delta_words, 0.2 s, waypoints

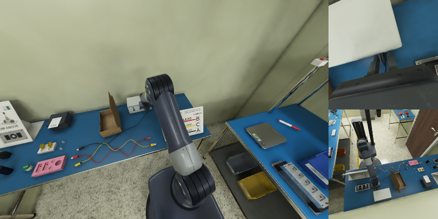R -150 694 655, -11 91 39, 96 0 28, 24. Base. Camera 737, 0 74 68, 100 0 0

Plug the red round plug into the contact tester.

R right 2 up 30 near 19 tipaway 0 open 4 B500500500
